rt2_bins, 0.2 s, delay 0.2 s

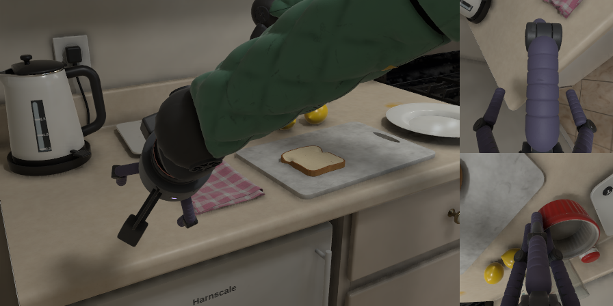R 719 -466 83, 20 -10 -98, 82 56 11, 9. L 724 -9 136, 47 -63 -62, -87 -45 -20, 102. Camera 446 543 443, 28 -88 -39, -95 -30 -2

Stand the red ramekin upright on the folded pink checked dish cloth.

0 125 163 129 131 134 128 254 128 128 128 128 128 128 0
